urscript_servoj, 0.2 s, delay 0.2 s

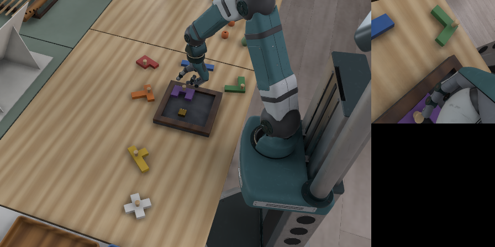R joints 49 27 117 43 133, 351 -315 63, 53 6 -84, -84 8 -53, 22, tips 21 4 125, 21 42 116, 5 40 64. Torso joints 575. Base. Camera 297 764 1151, 3 -63 -78, -99 -10 4
servoj([0.8583, 0.4649, 2.0461, 0.7571, 2.3218])
rq_move(197)
set_thumb([0.021, 0.004, 0.125])
set_index([0.021, 0.042, 0.116])
set_middle([0.005, 0.040, 0.064])
set_torso([0.575])
set_base([0.000, 0.000, 0.0000])

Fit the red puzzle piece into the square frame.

servoj([0.8598, 0.6266, 1.7418, 0.8547, 1.9776])
rq_move(198)
set_thumb([0.021, 0.005, 0.125])
set_index([0.021, 0.041, 0.116])
set_base([0.000, 0.000, 0.0001])
